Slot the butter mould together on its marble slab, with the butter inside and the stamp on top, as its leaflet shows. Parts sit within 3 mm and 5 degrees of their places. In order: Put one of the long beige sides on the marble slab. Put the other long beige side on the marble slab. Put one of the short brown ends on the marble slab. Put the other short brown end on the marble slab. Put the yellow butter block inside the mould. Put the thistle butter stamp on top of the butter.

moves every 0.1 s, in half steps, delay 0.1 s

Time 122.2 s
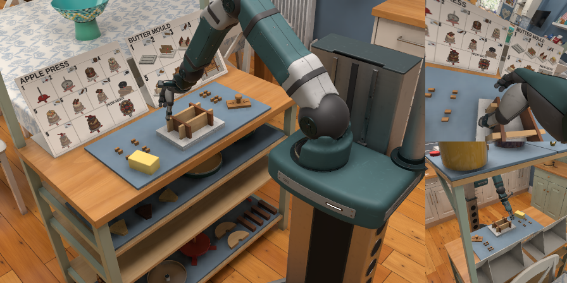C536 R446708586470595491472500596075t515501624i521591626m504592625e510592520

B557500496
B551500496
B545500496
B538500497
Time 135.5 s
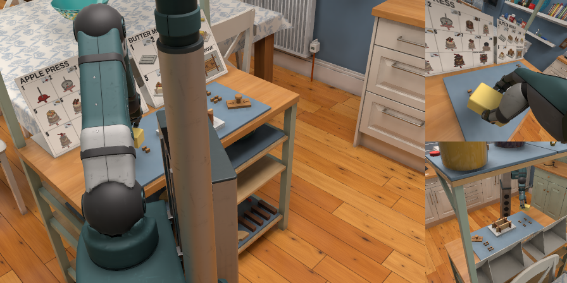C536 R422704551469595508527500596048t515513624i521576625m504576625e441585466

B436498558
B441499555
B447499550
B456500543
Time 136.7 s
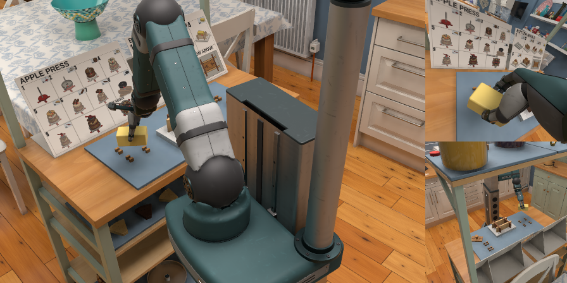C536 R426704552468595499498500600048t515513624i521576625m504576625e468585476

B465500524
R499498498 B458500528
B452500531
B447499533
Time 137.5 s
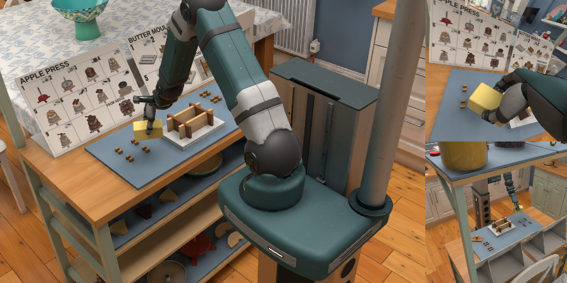C536 R438704561469595494482500598048t515513624i521576625m504576625e491585492

B429497544
B427497547
B425497546
B424497546
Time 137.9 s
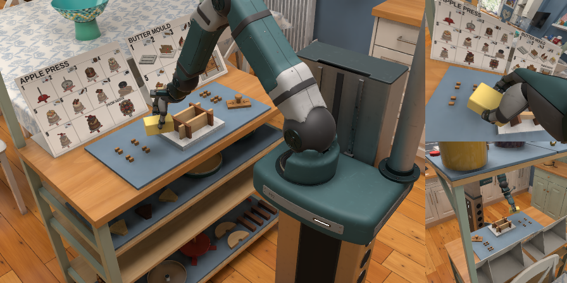C536 R446704568470595490470500595048t515513624i521576625m504576625e508585507

B425496547
B425496546
B427496543
B428497541
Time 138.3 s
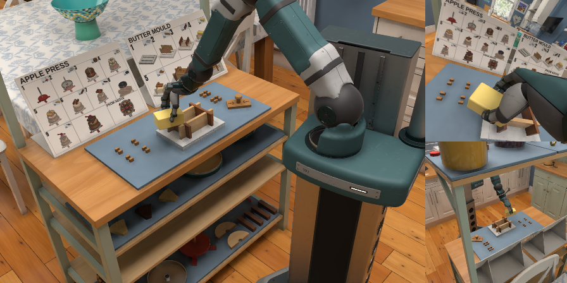C536 R454704578471595486457500590048t515513624i521576625m504576625e523585525

B431497540
B434497539
B438497537
B442498532
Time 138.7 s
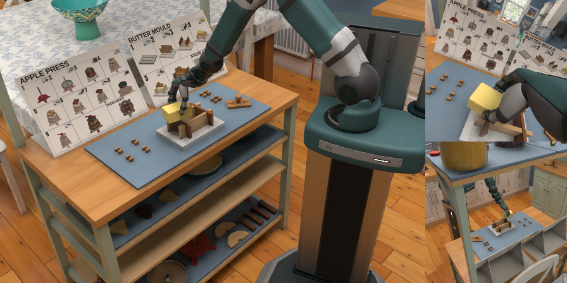C536 R460704587473595483446500584048t515513624i521576625m504576625e535585544

B447498530
B453498528
B458498524
B464499519
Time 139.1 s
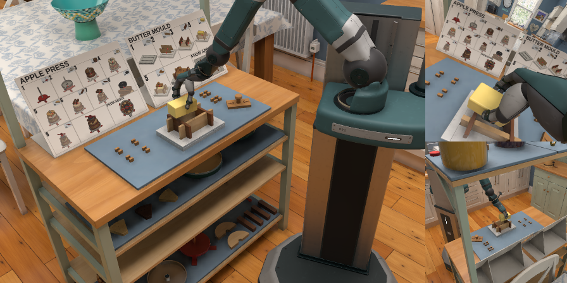C536 R464704595475595480439500579048t515513624i521576625m504576625e543585559

B470499516
R501498502 B477499513
B484499509
B491499504
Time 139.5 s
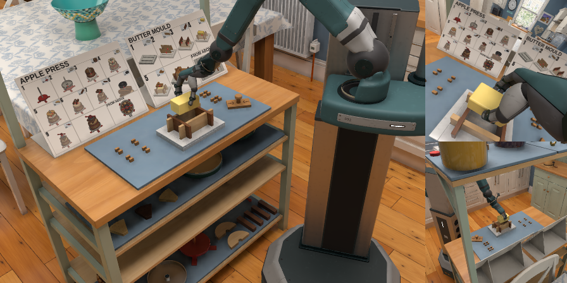C536 R466704601476595479435500576048t515513624i521576625m504576625e546585569

hold
hold
hold
R500500500
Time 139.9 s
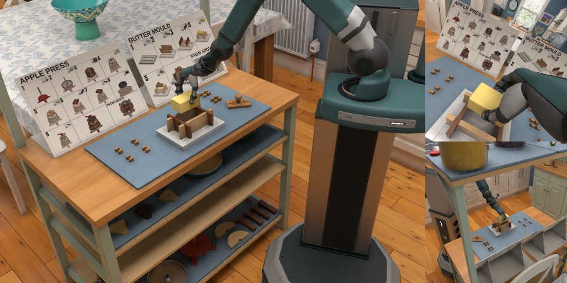C536 R466704602476595479434500575048t515513624i521576625m504576625e547585571

hold
hold
hold
hold
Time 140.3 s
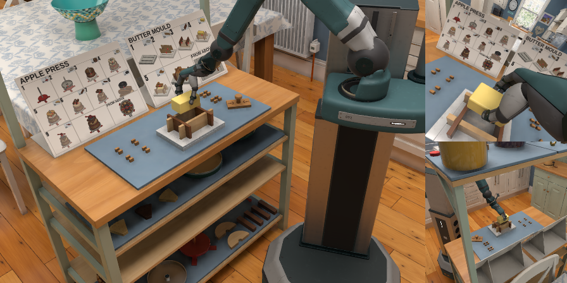C536 R466705602476595479434500575048t515513624i521576625m504576625e547585571

R502498499 B500500500
R503500498
R505502497502498499500
R508504494503496498500
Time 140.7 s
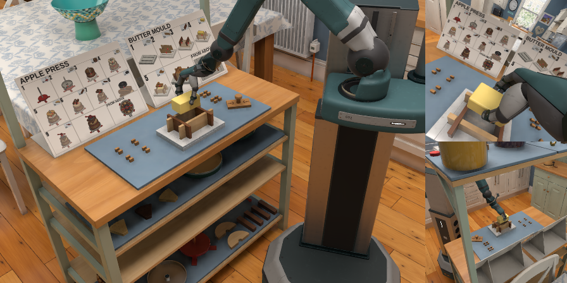C536 R466705602476595479434500575048t515513624i521576625m504576625e547585570

R509506492503496498500
R509508492502496499500
R507512495501498497500
R505514497501498497500
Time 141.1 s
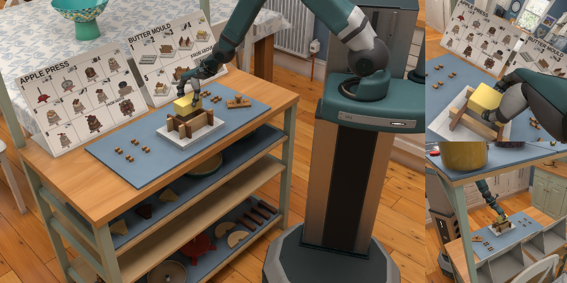C536 R468706600478596480432500573048t515513624i521576625m504576625e547585570

R503512498
R502508499
R500506500
hold
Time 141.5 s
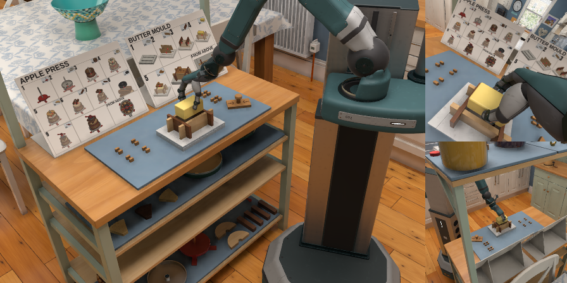C536 R469709600479596480431500573048t515513624i521576625m504576625e546586571

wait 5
R501500502
hold
hold
hold
hold
R500500500
R501502497501498502500
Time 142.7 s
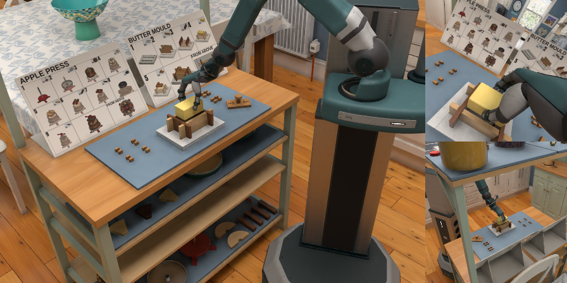C536 R469710600479596480431500573048t515513624i521576625m504576625e545587571

R501504497
R502506499
R501508502500500500500
R501510502
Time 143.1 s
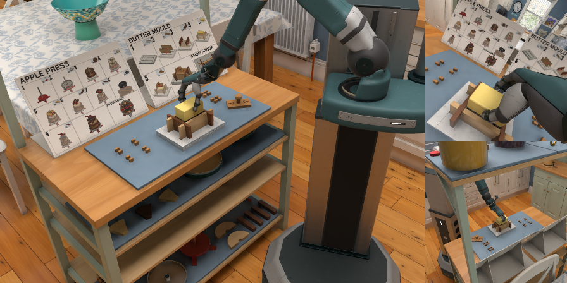C536 R469711600479596481431499572048t515513624i521576625m504576625e545587571

R500510500
R500510500
R502510499
R502510499
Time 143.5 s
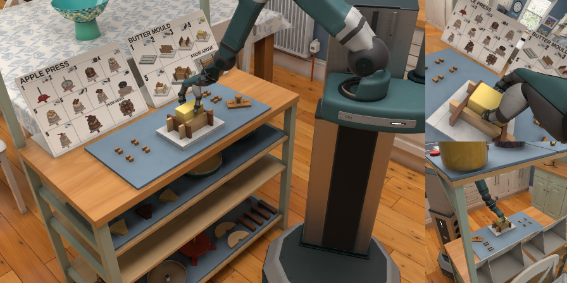C536 R469713600479596481431499572048t515513624i521576625m504576625e544589572

R500510500
R500508500
R500506500
R502504499
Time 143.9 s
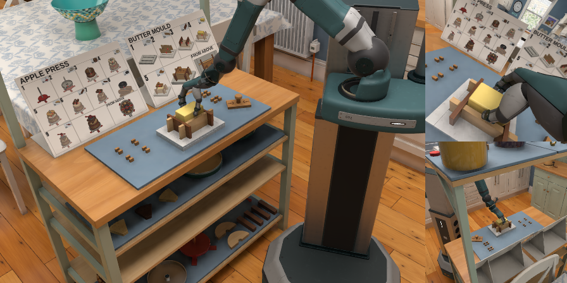C536 R469716600479596481431499572048t515513624i521576625m504576625e542590572

R501502497
hold
R500500500
R500500500
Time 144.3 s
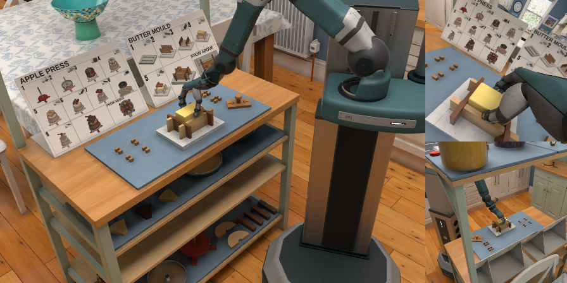C536 R469716600479596481431499572048t515513624i521576625m504576625e542591572

hold
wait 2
R500502500
hold
R500504500
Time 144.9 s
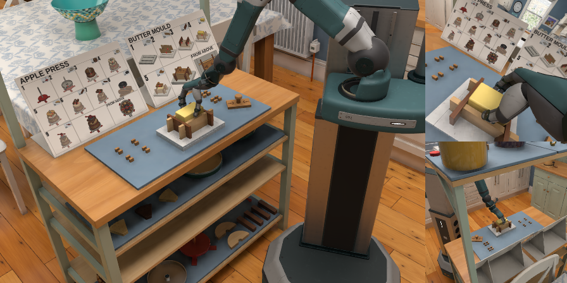C536 R469716600479596481431499572048t515513625i521576625m504576625e542591573

hold
hold
R501504497
hold
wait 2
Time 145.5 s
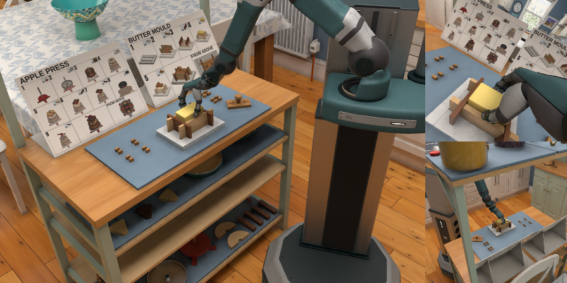C536 R469716600479596481431499572048t515513625i521576625m505576625e542591573

Rt501507500i499497500m500498500
Rt500501500i500499500m500499500
Rt500498500i500502500m500502500
Rt500496500i500504500m500505500
R499504498t500493500i500510500m500511501
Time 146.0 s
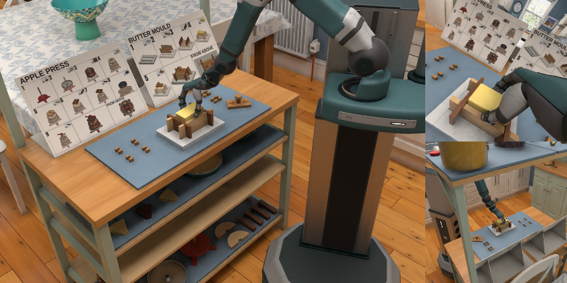C536 R469716600479596481431499572052t515510625i521577625m505577624e542591573

Rt500496500m499512501
Rt500499500m499512501
R499504498m499510501
Rm499508501
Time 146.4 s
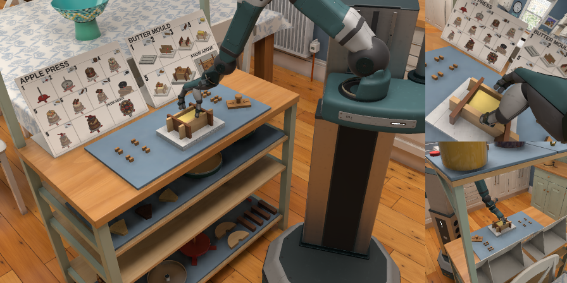C536 R469717600479596481431499572065t515506625i521586626m504586625e542591573

Rm500501500
Rm500496500
Rm500495500
hold
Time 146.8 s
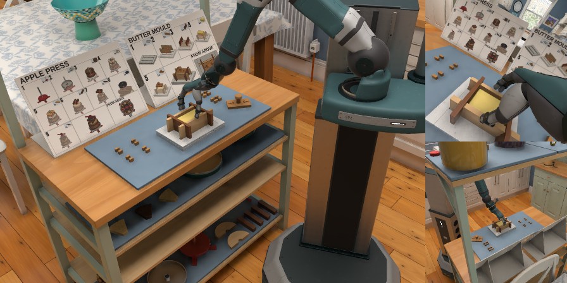C536 R469717600479596481431499572066t515507625i521587625m504589625e542591573

hold
R500498500
R500494500m500499500
R500492500
R500494500
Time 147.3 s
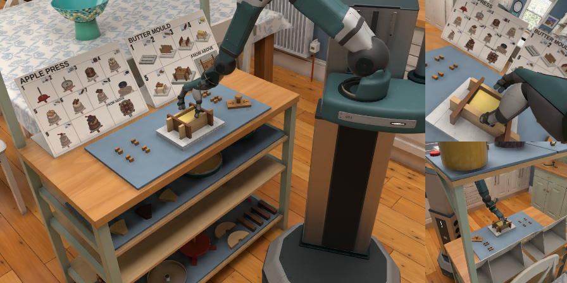C536 R469716600479596481431499572065t515507625i521587625m504587625e542591573

hold
R500498500
hold
hold
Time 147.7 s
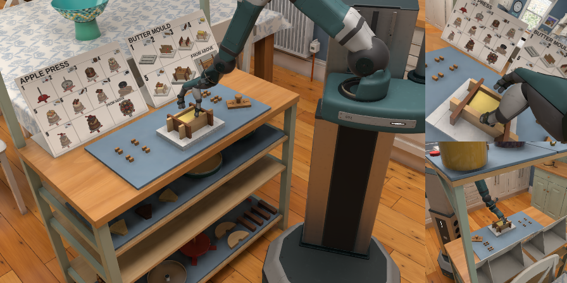C536 R468716600479596481431499572065t515507625i521587625m504587625e542590572

Rt500503500i500495500m500495500
R500498500
R499498498t500503500i500495500m500495500
R501498497t500503500i500495500m500495500
R499496496t500504500i500495500m500495500
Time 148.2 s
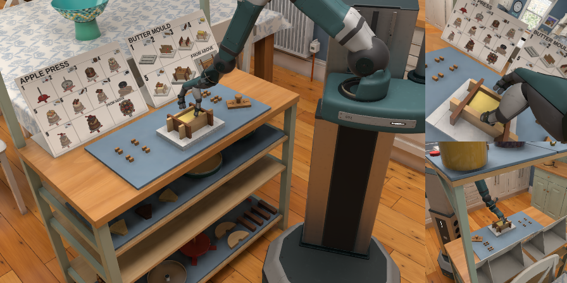C536 R468715600479596481431499572058t516509625i521582625m504582626e542590572

Ri500495500m500495500
R499498496t499504500i500495500m500494500
R499498496500498500500t499504500i500495500m500495500
Rt500504500i500495500m500494500
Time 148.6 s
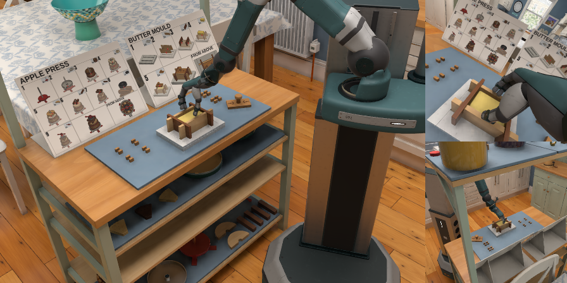C536 R468715599479596480431500572047t515513625i521575626m504575626e543590572

R498498497t500505500i500495500m500494500
R498500497t500505500i500494500m500494500
R499500496t500506500i500494500m500494500
R499500496t500506500i500494500m500494500
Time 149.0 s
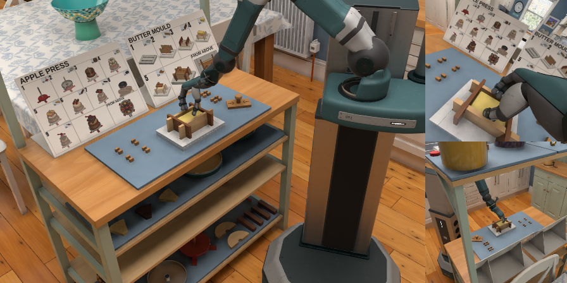C536 R468715598479596480430499572035t515519625i521569626m504568626e543590571

R499498496500498500500t500506500i500494500m500494500
R498500497t500506500i500494500m500494500
R498500497t500506500i500494500m500494500
R499500496t500506500i500494500m500494500
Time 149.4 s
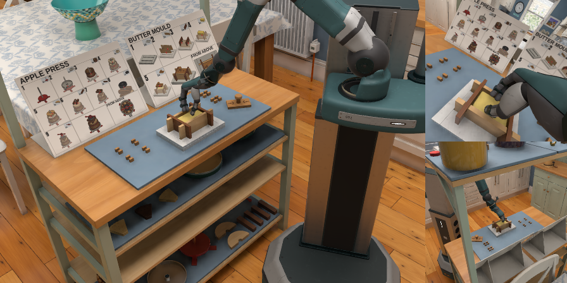C536 R468715598479596480430499571020t515526625i521561626m504560626e542590571

R499502496t500506500i500494500m500494500
R499502496t500506500i500494500m500494500
Rt500507499i500494499m500496499
Rt500507499i500496499
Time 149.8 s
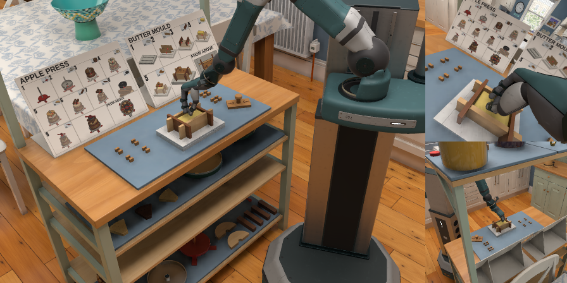C536 R468715597479596480429500571005t515533625i521554626m504553626e542590571

R500502500t500506500
Rt500504500
Rt500505500
Rt500504498i500497499m500498500
